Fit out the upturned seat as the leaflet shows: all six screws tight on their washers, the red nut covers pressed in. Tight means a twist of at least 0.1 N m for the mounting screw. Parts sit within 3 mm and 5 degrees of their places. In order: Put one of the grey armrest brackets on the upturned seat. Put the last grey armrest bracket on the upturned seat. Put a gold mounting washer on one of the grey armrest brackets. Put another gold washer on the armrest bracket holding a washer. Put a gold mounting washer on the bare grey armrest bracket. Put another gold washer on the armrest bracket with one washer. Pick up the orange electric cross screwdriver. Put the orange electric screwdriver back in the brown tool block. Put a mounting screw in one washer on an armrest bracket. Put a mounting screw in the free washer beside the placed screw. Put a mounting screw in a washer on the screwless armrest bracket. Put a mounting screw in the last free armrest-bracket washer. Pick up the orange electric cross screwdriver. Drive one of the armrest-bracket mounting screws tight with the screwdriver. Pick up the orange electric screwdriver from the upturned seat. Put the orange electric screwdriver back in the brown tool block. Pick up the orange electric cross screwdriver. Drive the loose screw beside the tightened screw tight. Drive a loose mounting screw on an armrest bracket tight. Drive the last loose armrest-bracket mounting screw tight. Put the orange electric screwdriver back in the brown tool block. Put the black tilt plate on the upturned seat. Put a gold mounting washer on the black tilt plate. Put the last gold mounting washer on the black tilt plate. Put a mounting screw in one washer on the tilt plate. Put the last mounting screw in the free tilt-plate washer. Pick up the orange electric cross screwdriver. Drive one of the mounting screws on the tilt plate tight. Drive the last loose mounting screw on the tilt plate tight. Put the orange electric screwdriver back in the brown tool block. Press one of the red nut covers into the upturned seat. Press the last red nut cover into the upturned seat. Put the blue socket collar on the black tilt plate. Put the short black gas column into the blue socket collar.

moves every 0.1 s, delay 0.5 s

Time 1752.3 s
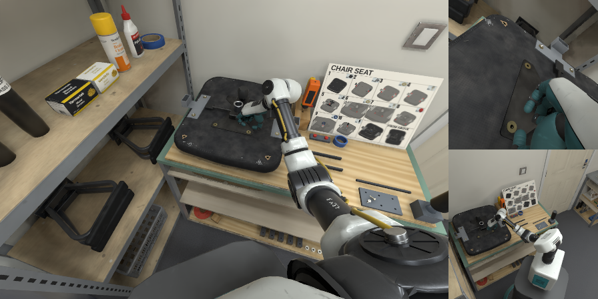C551 R522641395499600500409499541015t517526606i518568608m507543574r490541566l478539559e550611309 E480550

R512479490501499500500
R520478487501497501500
R527482483500495502500
R530488482500494503500
R529492483501494503500
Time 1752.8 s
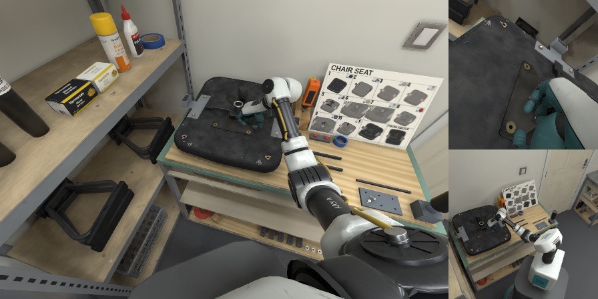C551 R522640395499600500409499541015t517526606i518568608m507543574r490541566l478539559e551611310 E480550

R526494485501494503500
R520495488500495503500
R514495491500497502500
R507497495500498501500
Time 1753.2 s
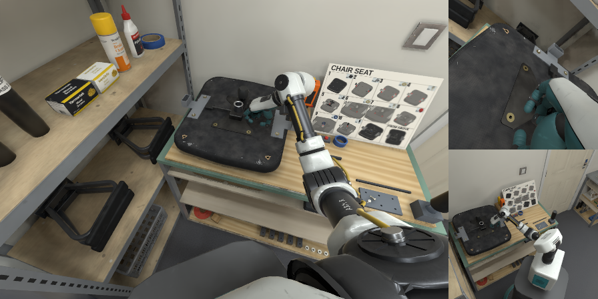C551 R530633390498600501407498538015t517526606i518568608m507543574r490541566l478539559e562610307 E480550

hold
R499498499
hold
hold
